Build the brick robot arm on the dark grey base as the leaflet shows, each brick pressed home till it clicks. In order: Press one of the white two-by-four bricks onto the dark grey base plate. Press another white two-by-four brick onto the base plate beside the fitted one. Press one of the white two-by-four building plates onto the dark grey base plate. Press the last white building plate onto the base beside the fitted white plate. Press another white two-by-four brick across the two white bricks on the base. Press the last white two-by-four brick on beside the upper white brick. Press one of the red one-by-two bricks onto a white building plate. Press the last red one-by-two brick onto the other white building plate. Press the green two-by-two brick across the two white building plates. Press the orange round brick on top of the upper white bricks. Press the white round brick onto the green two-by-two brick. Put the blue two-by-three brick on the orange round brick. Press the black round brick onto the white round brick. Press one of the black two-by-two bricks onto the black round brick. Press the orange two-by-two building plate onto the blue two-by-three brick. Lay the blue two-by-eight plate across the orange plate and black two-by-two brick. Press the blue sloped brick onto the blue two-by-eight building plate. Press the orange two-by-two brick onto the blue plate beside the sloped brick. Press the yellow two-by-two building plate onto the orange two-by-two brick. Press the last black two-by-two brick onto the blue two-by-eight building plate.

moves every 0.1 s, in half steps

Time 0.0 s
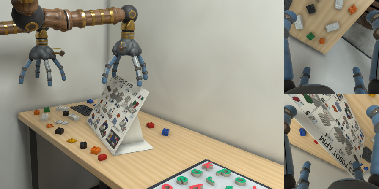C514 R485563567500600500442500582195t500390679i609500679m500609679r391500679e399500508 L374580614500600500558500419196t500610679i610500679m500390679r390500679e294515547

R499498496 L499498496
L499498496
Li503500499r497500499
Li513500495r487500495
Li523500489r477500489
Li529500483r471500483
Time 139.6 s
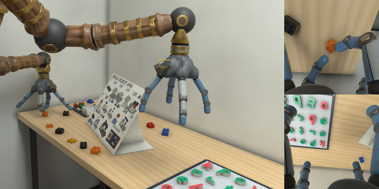C514 R532568474500600500491500600195t500390679i609500679m500609679r391500679e429514478 L370627624500600500504500400030t500524663i643500660m500475663r354500658e340545525

L498520499
hold
hold
Lt500497500i503500497m500503500
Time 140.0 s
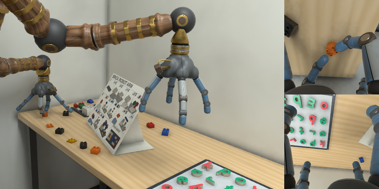C514 R532568474500600500491500600195t500390679i609500679m500609679r391500679e429514478 L370630624500600500505500400029t500524663i643500660m500475663r354500658e341546525

Lt500491500m500508500
Lt500499499i503500498m500501499
Lt500499499i501500499m500502499r502500501
Lt500495500i503500497m500504500r500500499
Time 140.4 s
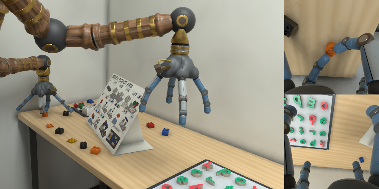C514 R532568474500600500491500600195t500390679i609500679m500609679r391500679e429514478 L370630625500600500505500400021t500520662i644500659m500479662r356500659e341546525

Lt500496501i502500498m500504501r499500499
Lt500495500m500505500
Lt500499498i499500501m500502498r501500501
Li496500503r504500504
Li495500504r505500504
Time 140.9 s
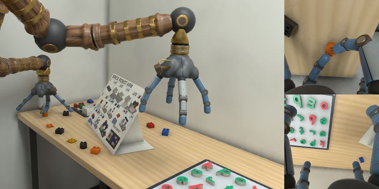C514 R532568474500600500491500600195t500390679i609500679m500609679r391500679e429514478 L370630624500600500505500400018t500518663i644500659m500481664r355500659e341546525

Li496500504r504500504
hold
hold
L506478498500496500500m500503498
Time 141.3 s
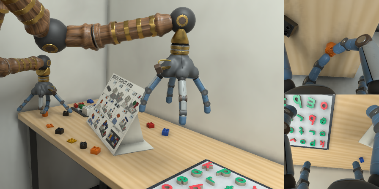C514 R532568474500600500491500600195t500390679i609500679m500609679r391500679e429514478 L370630624500600500505500400018t500518663i641500662m500481663r359500662e341546525

L519458503500490500500t500498499
L547448512500482500500i499500501r501500501
L571446518500476500500
L589452523500474500500i499500501m500504497r502500501
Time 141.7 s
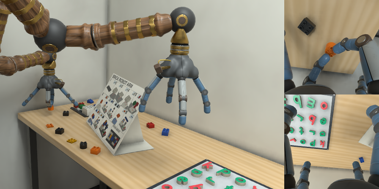C514 R531568474500600500491500600195t500390679i609500679m500609679r391500679e429514478 L380619627500600500518500402018t500518663i640500663m500481663r360500663e348548528

L596462525500474500500i499500501e566518544
L591472522500476500500e558512544
L582478519501478502500m500503498r505500503e545506543
L580482517500478500500e516494552
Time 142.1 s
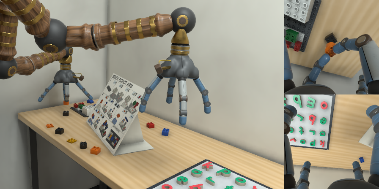C514 R532568474500600500491500600195t500390679i609500679m500609679r391500679e429514479 L400613633500600499536499407018t500518663i639500664m500481663r363500665e360551537

L580486519502478499500e493482564
L581490521502476499500e485474575
L587500524501474498500e488468584
L589508523503474497500e495464588
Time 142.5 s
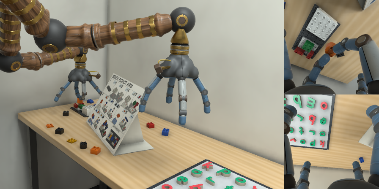C514 R531568474500600500491500600195t500390679i609500679m500609679r391500679e428514479 L419611637499600499554500416018t500518663i639500664m500481663r367500667e359546554

L567518517503480497500e500470568
L538526508501486498500e508486535
L513516503e507496510
Le501500502
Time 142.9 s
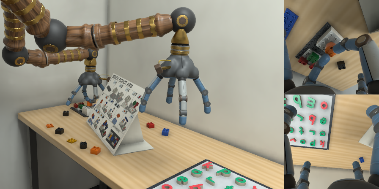C514 R532568474500600500491500600195t500390679i609500679m500609679r391500679e429514478 L430616640499600499563500422018t500518663i639500664m500481663r367500667e360542563

L496498499
L498500499501500498500
hold
hold
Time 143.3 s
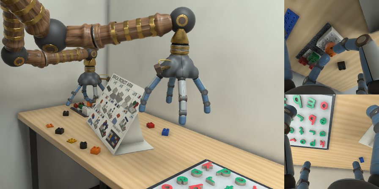C514 R531568474500600500491500600195t500390679i609500679m500609679r391500679e429515479 L430616640500600500563500422018t500518663i639500664m500481663r367500667e360542563

L497500497
L499504496500502500500
L499504496
L499504498500502500500
